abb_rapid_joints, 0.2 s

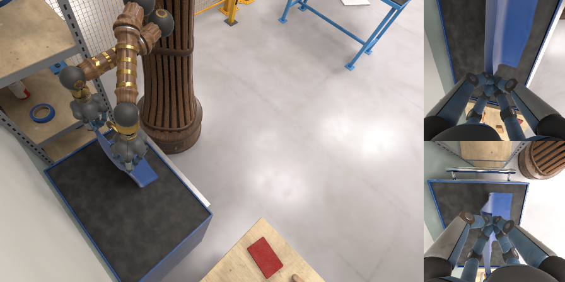R joints -50 80 89 92 -80 -92 -134, 736 -180 1180, -1 0 -100, -2 100 0, 2, tips 0 -15 176, 5 -4 181, -2 6 180, -12 -1 177. L joints -35 101 129 52 -118 -59 -3, 909 -5 1180, 16 -9 -98, -98 -12 -15, 1, tips 0 7 181, 11 1 176, -2 -13 176, -7 -3 183. Torso joints 561. Camera 1326 240 2147, -49 7 -87, -3 99 10
T_ROB_R: MoveAbsJ [-49.5,80.0,88.6,92.0,-80.2,-91.9,-133.6], vmax, fine, tool0;
T_ROB_R: g_MoveTo 1.8;
T_ROB_R: Set_thumb [0.0,-14.9,175.6];
T_ROB_R: Set_index [5.2,-3.6,180.6];
T_ROB_R: Set_middle [-2.2,6.5,180.2];
T_ROB_R: Set_ring [-12.4,-0.8,176.7];
T_ROB_L: MoveAbsJ [-35.1,100.7,129.4,52.1,-117.8,-58.8,-3.0], vmax, fine, tool0;
T_ROB_L: g_MoveTo 1.0;
T_ROB_L: Set_thumb [0.0,7.5,181.3];
T_ROB_L: Set_index [10.6,1.2,176.3];
T_ROB_L: Set_middle [-2.0,-13.1,176.5];
T_ROB_L: Set_ring [-7.4,-2.6,182.5];
Set_torso [560.7];

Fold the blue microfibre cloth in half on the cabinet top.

T_ROB_R: MoveAbsJ [-46.6,78.0,90.0,88.3,-77.8,-89.4,-133.1], vmax, fine, tool0;
T_ROB_R: g_MoveTo 0.0;
T_ROB_R: Set_thumb [0.0,9.1,158.6];
T_ROB_R: Set_index [-41.4,0.3,140.2];
T_ROB_R: Set_middle [-0.4,-38.7,139.3];
T_ROB_R: Set_ring [27.2,-0.4,144.7];
T_ROB_L: MoveAbsJ [-34.8,98.8,132.4,52.3,-114.1,-50.5,-5.7], vmax, fine, tool0;
T_ROB_L: g_MoveTo 0.0;
T_ROB_L: Set_thumb [0.0,-29.2,153.4];
T_ROB_L: Set_index [-27.4,0.2,145.2];
T_ROB_L: Set_middle [0.2,25.4,145.2];
T_ROB_L: Set_ring [44.3,0.2,139.5];
Set_torso [561.8];
